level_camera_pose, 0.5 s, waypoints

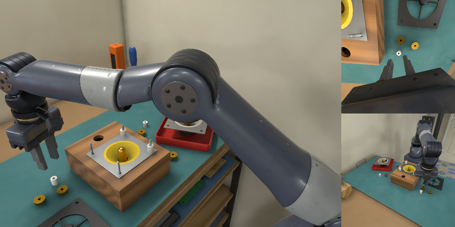R -296 418 458, 1 100 0, -32 0 -95, 30. Camera 511, 0 53 85, 100 0 0
R426604365501600500468500405030

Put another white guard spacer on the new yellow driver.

R425621364501600500473500404030
